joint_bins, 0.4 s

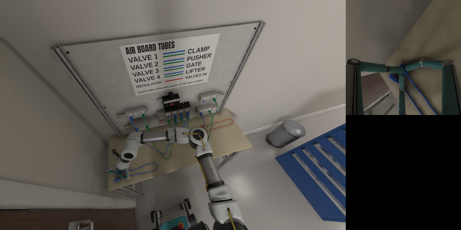R joints 105 9 -97 87 -72 54 -27, 490 274 -10, -8 53 -84, 13 -83 -54, 7, tips 0 -5 162, 10 6 168, -12 2 166. Torso joints 203. Base. Head -16 53. Camera 221 -24 863, 57 -17 -80, -28 -96 0

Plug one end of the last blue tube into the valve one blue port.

126 129 129 122 130 131 121 0 128 129 128 128 127 128 130 127 127 128 128 128 128 128 128
